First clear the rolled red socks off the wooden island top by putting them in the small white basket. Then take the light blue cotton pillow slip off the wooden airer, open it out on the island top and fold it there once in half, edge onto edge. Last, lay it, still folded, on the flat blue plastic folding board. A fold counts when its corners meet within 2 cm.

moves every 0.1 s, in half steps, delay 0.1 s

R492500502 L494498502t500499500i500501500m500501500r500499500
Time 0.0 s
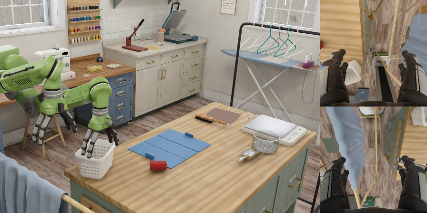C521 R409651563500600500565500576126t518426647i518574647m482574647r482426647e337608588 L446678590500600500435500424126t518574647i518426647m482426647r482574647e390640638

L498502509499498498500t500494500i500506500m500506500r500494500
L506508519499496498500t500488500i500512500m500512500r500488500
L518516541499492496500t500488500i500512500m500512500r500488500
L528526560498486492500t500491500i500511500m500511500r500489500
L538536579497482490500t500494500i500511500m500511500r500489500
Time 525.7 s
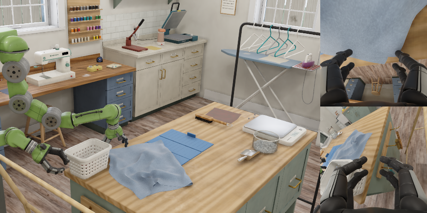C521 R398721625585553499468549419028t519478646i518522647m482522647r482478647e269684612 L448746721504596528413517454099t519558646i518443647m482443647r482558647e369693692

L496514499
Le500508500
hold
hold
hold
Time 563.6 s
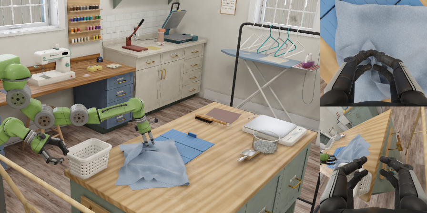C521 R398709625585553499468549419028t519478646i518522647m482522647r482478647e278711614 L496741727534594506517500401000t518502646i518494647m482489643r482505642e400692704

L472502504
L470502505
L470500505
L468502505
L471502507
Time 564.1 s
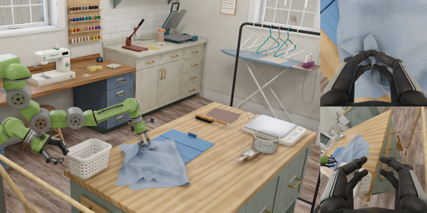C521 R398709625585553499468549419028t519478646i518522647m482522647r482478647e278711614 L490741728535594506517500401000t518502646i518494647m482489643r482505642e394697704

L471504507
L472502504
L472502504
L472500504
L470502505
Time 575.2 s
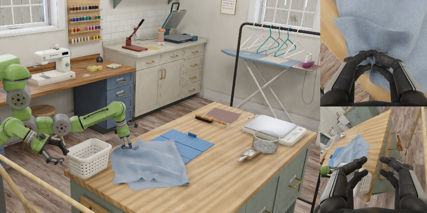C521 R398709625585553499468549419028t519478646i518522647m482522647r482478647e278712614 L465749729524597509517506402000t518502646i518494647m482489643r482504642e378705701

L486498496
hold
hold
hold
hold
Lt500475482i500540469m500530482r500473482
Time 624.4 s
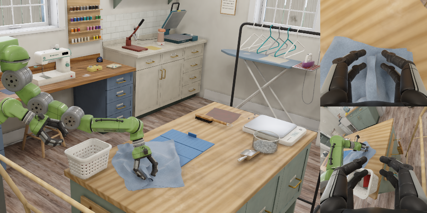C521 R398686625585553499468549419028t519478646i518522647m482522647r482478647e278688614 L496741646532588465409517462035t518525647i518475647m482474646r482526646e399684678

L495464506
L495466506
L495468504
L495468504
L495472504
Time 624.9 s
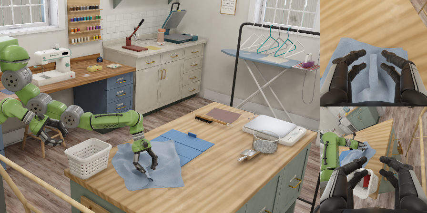C521 R398686625585553499468549419028t519478646i518522647m482522647r482478647e278688614 L495733647532588465409517462035t518525647i518475647m482474646r482526646e398682678

hold
hold
L496498499
hold
L498498499t500503500i500497500m500498500r500502500
L501508498499500502500t500505500i500495500m500495500r500504500
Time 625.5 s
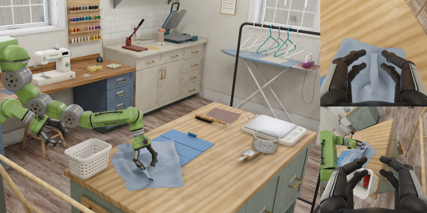C521 R398686625585553499468549419028t519478646i518522647m482522647r482478647e278688614 L495730647531588465409517462036t518526647i518474647m482474646r482526646e398682679

L505520496498500507500r500504500
L509528495496500507500m500497500r500503500
L509530495496500507500
L505528496
L502522499499500502500
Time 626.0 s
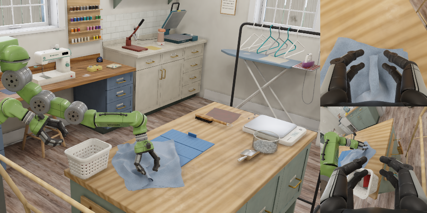C521 R398686625585553499468549419028t519478646i518522647m482522647r482478647e278688614 L497738646526589463408511461045t518530647i518470647m482470647r482530647e404676678

L498522501
L496520501
L496522499
L498518499
L496518499
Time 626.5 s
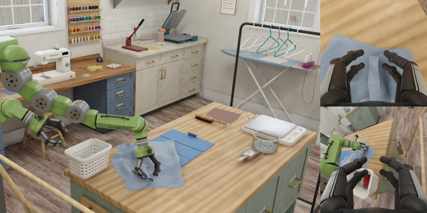C521 R398686625585553499468549419028t519478646i518522647m482522647r482478647e277688614 L497744646525589463408510462045t518530647i518470647m482470647r482530647e406675678

L496516501
L496508501
hold
hold
hold
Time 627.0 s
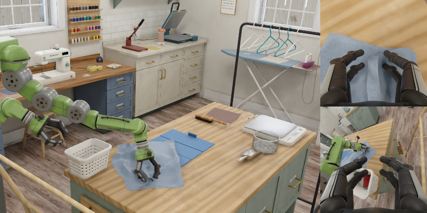C521 R398686625585553499468549419028t519478646i518522647m482522647r482478647e278688614 L497746646525589463408510461045t518530647i518470647m482470647r482530647e406675678

hold
Lt500495500i500505500m500505500r500495500
hold
Lt500495500i500505500m500505500r500495500
Lt500495500i500505500m500505500r500495500
Lt500495500i500505500m500505500r500495500
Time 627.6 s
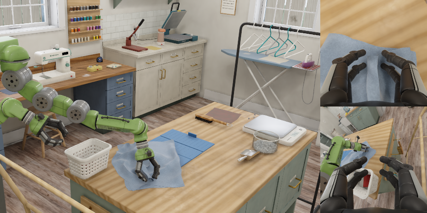C521 R398686625585553499468549419028t519478646i518522647m482522647r482478647e278688614 L497747646525589463408510461033t518524647i518475647m482475647r482525647e406675678

Lt500495500i500505500m500505500r500495500
Lt500495500i500505500m500505500r500495500
Lt500495500i500505500m500505500r500495500
Lt500495500i500505500m500505500r500495500
Lt500495500i500505500m500505500r500495500
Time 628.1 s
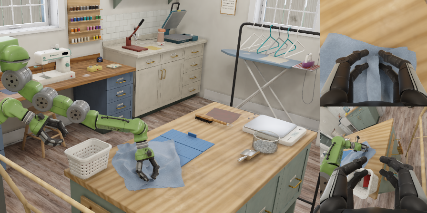C521 R398686625585553499468549419028t519478646i518522647m482522647r482478647e278688614 L497747646525589463408510461018t518516647i518482647m482482647r482518647e406675678

Lt500495500i500505500m500505500r500495500
Lt500495500i500505500m500505500r500495500
Lt500494500i500505500m500505500r500495500
Lt500494500i500506500m500506500r500494500
Lt500494500i500506500m500506500r500494500
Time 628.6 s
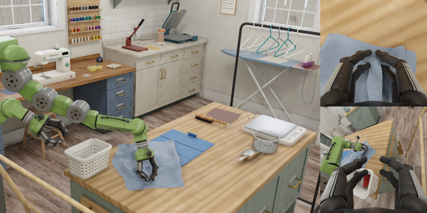C521 R398686625585553499468549419028t519478646i518522647m482522647r482478647e278688614 L497746646525589463408510461003t518509647i518489647m482486648r482513647e406675678

Lt500494500i500506500m500508499r500493499
Lt500494500i500506500m500509499r500492499
Lt500494499i500506500m500505498r500492499
Lt500496498i500504498m500507497r500495498
Lt500483491i500523488m500527487r500476488
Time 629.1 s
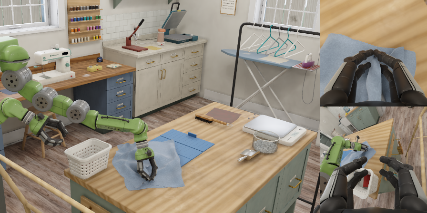C521 R398686625585553499468549419028t519478646i518522647m482522647r482478647e278688614 L497746646525589463408510461000t519505648i518493649m482486649r482510649e406675678

Lt500471482i500538473m500543473r500461474
Lt500464474i500547460m500551460r500453461
L496500499i500546461r500454462
Lm500549461
Lr500455463
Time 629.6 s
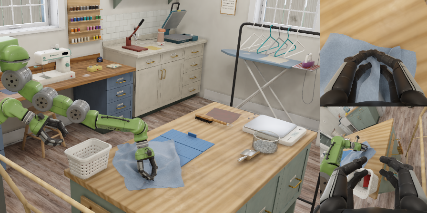C521 R398686625585553499468549419028t519478646i518522647m482522647r482478647e278688614 L498746646526589463408510461000t519503647i518494647m482490648r482507647e406675678

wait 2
L487502500
L481500499
L477500500
L477500500
L479500500
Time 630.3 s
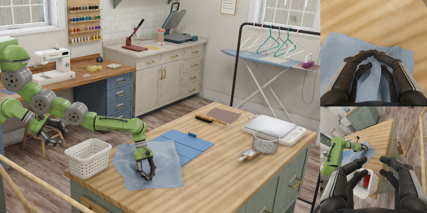C521 R398686625585553499468549419028t519478646i518522647m482522647r482478647e278688614 L495746646526589463408511461000t519503647i518494647m482490648r482507647e402680679

L479500500
L477498500
L479498500
L485498498
hold
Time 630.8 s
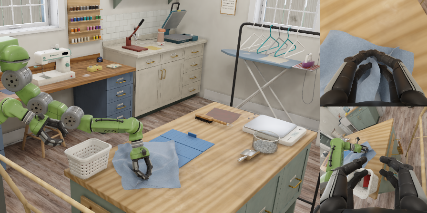C521 R398686625585553499468549419028t519478646i518522647m482522647r482478647e278688614 L491746647526589463408510461000t519503647i518494647m482490648r482507647e398685679

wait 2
Lt500468476i500545463m500547463r500456465
Lt500480486i500532477m500534477r500469478
Lt500503497i500504494m500508494r500495495
Lt500519500i500485499m500489499r500514500
Lt500518500i500483500m500486499r500517500
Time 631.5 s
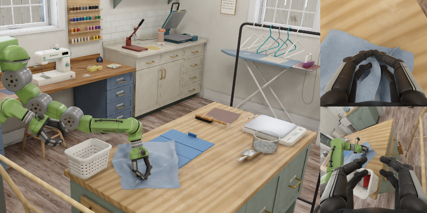C521 R398686625585553499468549419028t519478646i518522647m482522647r482478647e278688614 L490746646525589463408510461000t519508645i518493644m482489646r482509645e398685679

Li500484502m500484500r500518501
L498496501m500492500r500509500
Lr500502500
Lm500501500
hold
Lr500499500
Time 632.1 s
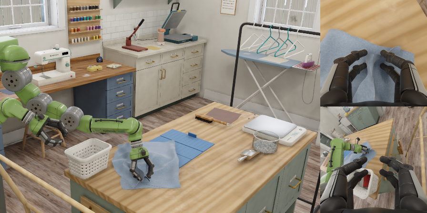C521 R398686625585553499468549419028t519478646i518522647m482522647r482478647e278688614 L491746647525589463408510461029t519523646i518478646m482477646r482523646e398685679

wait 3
L498488501
L498476501
L499468502
L499466502
L497466503
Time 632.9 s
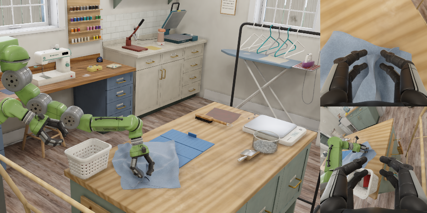C521 R398686625585553499468549419028t519478646i518522647m482522647r482478647e278688614 L491741647526589463408510461029t519523646i518478646m482477646r482523646e398684679

L498466501
L498468501
L499466502
L499470502
L499474502
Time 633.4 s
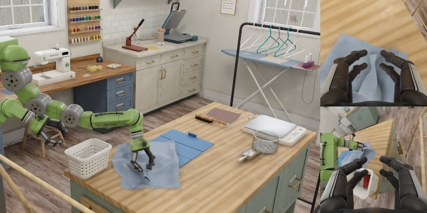C521 R398686625585553499468549419028t519478646i518522647m482522647r482478647e278688614 L491733647526589463408510461029t519523646i518478646m482477646r482523646e398681679

L498482501
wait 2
L496498499
hold
Lt500502500i500498500m500499500r500501500
L500504500501500502500t500506500i500493500m500494500r500506500
L504512501498502507500
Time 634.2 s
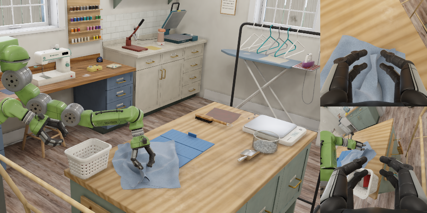C521 R398686625585553499468549419028t519478646i518522647m482522647r482478647e278688614 L491731647525589463408510461031t519524646i518477646m482477646r482524646e399680679

L506518500497502509500
L506520500496502507500i500498500
L502522501497502505500
L498520501
L496518499
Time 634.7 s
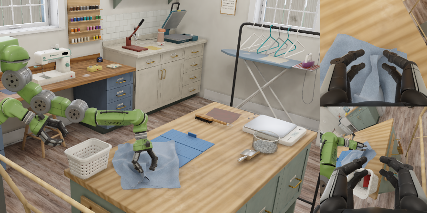C521 R399686625585553499468549419028t519478646i518522647m482522647r482478647e278688614 L493737648518590460407503463042t519528646i518471646m482471646r482529646e405675680

L494520500
L496518499
L496518499
L498510501
hold
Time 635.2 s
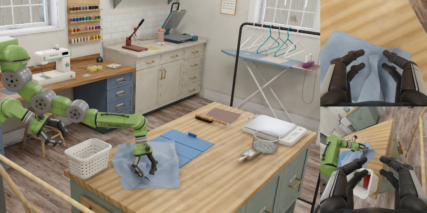C521 R398686625585553499468549419028t519478646i518522647m482522647r482478647e278688614 L493742647519590460407503463042t519528646i518471646m482471646r482529646e405676680

L496498501
L496498499
hold
hold
Lt500496500i500505500m500504500r500496500
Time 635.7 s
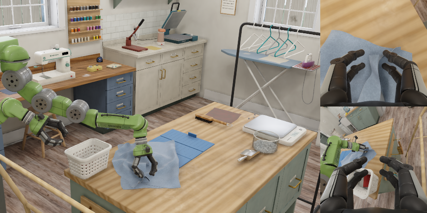C521 R398686625585553499468549419028t519478646i518522647m482522647r482478647e278688614 L493743647519590460407503463042t519528646i518471646m482471646r482529646e405676680

hold
Lt500496500r500496500
Lt500496500i500505500m500504500r500496500
Lt500496500i500505500m500504500r500496500
Lt500496500r500496500
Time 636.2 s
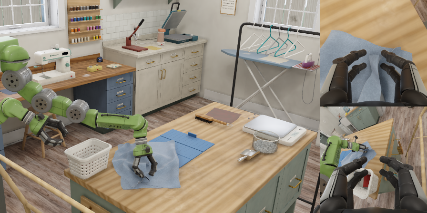C521 R398686625585553499468549419028t519478646i518522647m482522647r482478647e278688614 L493743647519590460407503463030t519523646i518477646m482476646r482524646e405676680

Lt500496500i500505500m500504500r500496500
Lt500496500i500505500m500504500r500496500
Lt500496500r500496500
Lt500496500i500505500m500504500r500496500
Lt500496500i500505500m500504500r500496500
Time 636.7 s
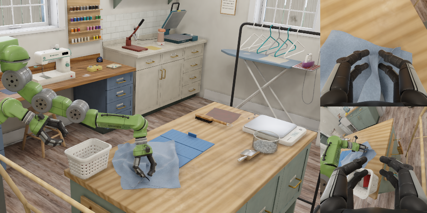C521 R398686625585553499468549419028t519478646i518522647m482522647r482478647e278688614 L493743647519590460407503463017t519517646i518484646m482481646r482519646e405676680

Lt500496500i500505500r500496500
Lt500496500i500505500m500504500r500496500
Lt500496500i500505500m500504500r500496500
Lt500496500i500505500r500496500
Lt500496500i500505500m500504500r500496500
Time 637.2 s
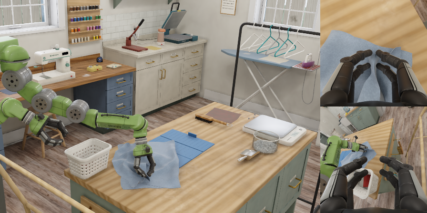C521 R398686625585553499468549419028t519478646i518522647m482522647r482478647e278688614 L493743647519590460407503463004t519511646i518491647m482487646r482513646e405676680

Lt500496500i500505500m500504500r500496500
Lt500496500i500505500r500496500
Lt500496500i500506499m500504500r500496500
Lt500495500i500507499m500504500r500496500
Lt500494499m500504500r500495500
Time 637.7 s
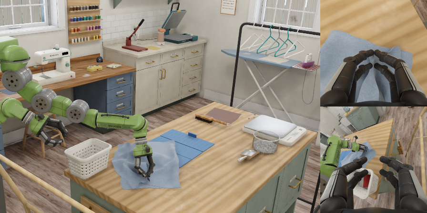C521 R398686625585553499468549419028t519478646i518522647m482522647r482478647e278688614 L493743647519590460407503463000t519508648i518493648m482491646r482508647e405676680

Lt500498499i500504498m500505500
Lm500506500r500494500
Lm500507499r500492499
Lm500509498
Lt500489495i500515493m500516492r500484492
Lt500477487i500532480m500534479r500467478
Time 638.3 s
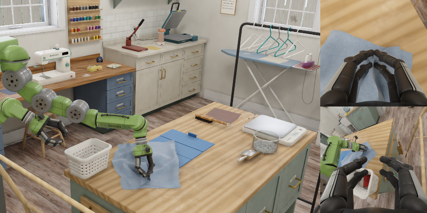C521 R398686625585553499468549419028t519478646i518522647m482522647r482478647e278688614 L493743647519590460407503463000t519505646i518496647m482492648r482507648e405676680

Lt500467478i500544464m500546462r500454462
Lt499467476i500546461m500548460r500453459
Lt499468477r500453460
Lm500547461
hold
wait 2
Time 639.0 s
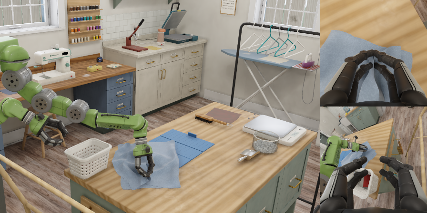C521 R398686625585553499468549419028t519478646i518522647m482522647r482478647e278688614 L493743647519590460407503463000t518504646i518495647m482493648r482506648e405676680

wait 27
L492492500
L486488502
L482488503
L480490504
L482494503
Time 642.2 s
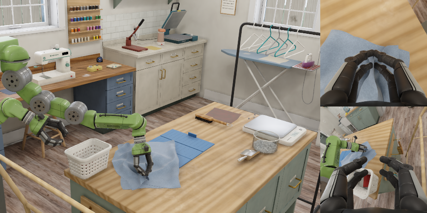C521 R398686625585553499468549419028t519478646i518522647m482522647r482478647e278688614 L491741648519590460407503463000t518504646i518495647m482493648r482506648e402679680

L482498503
L480500504
L480500504
L482500503
L482500503
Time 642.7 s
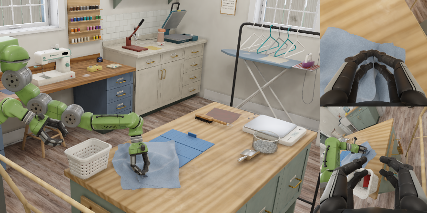C521 R398686625585553499468549419028t519478646i518522647m482522647r482478647e278688614 L487741649519590460407503463000t518504646i518495647m482493648r482506648e398683681

L486500502
hold
hold
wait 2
Lt500469478i500545462m500546462r500454461
Lt500479486i500533475m500534475r500465474
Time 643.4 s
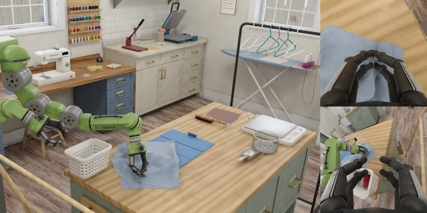C521 R398686625585553499468549419028t519478646i518522647m482522647r482478647e278688614 L486742649519590460407503463000t518504646i518495647m482493648r482507648e396684681

Lt500501497i500506493m500508493r500492492
Lt500517500i500484499m500487498r500514498
Lt500517501i500481500m500483499r500517499
Lm500481501r500519500
Lt500506501m500490501r500510501
Lm500498501r500502501
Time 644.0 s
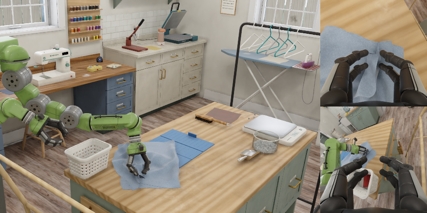C521 R398686625585553499468549419028t519478646i518522647m482522647r482478647e278688614 L485742649519590460407503463028t518522646i518478646m482475646r482525646e396684681

hold
Lr500498500
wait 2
L496488499
L495476497
L494466495
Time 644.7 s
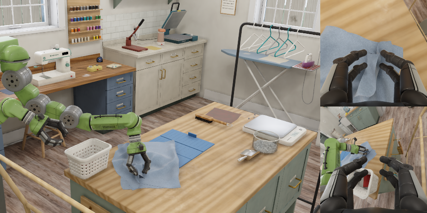C521 R398686625585553499468549419028t519478646i518522647m482522647r482478647e278688614 L485740649519590460407503463030t518523647i518477646m482477647r482523646e396684681

L494464495
L493464496
L491466492
L489474484
L484484475
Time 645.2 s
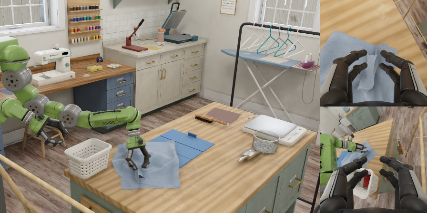C521 R398686625585553499468549419028t519478646i518522647m482522647r482478647e278688614 L484732647519590460407503463030t518523647i518477646m482477647r482523646e395682680

L482490474
L485492477
L490496486
L494496495
hold
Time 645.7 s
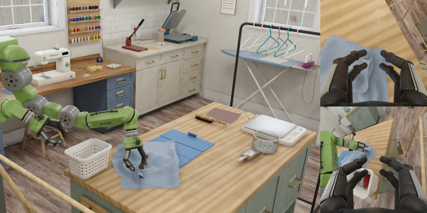C521 R398686625585553499468549419028t519478646i518522647m482522647r482478647e278688614 L482730643519590460407503463030t518523647i518477646m482477647r482523646e394683678

hold
hold
hold
L494502485499496502500
L490506474495492506500
L485510465493490506500
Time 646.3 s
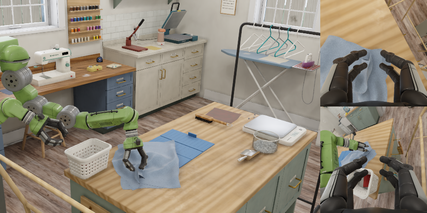C521 R398686625585553499468549419028t519478646i518522647m482522647r482478647e278688614 L481731640518590460408501460030t518523647i518477646m482477647r482523646e394683677

L485510463493488506500
L486512460494488508500
L487512462492488509500
L486512460492488509500
L485512463494490508500
